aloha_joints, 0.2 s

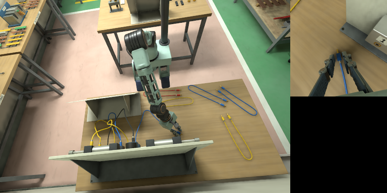R joints 14 45 20 99 30 22 -82, 626 121 31, 30 41 -86, 80 -59 -1, 26. Torso joints 369. Base. Camera 819 -11 967, -46 -6 -89, 8 99 -11
[0.242, 0.793, 0.343, 1.727, 0.520, 0.392, -1.426, 0.19, 0.369, 0.000, 0.000, 0.000]

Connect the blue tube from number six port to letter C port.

[0.245, 0.804, 0.347, 1.728, 0.520, 0.380, -1.431, 0.19, 0.369, 0.000, 0.000, 0.000]
